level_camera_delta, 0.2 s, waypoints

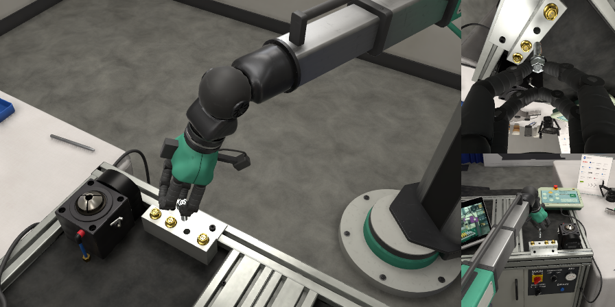R -101 621 474, -37 93 -4, 11 0 -99, 11, tips 18 -13 146, 18 14 146, -18 5 143, -18 -6 143. Camera 776, 0 73 68, 100 0 0

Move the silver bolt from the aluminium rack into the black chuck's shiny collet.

R500473500500501498489t500515493i500479490m500488494r500512494
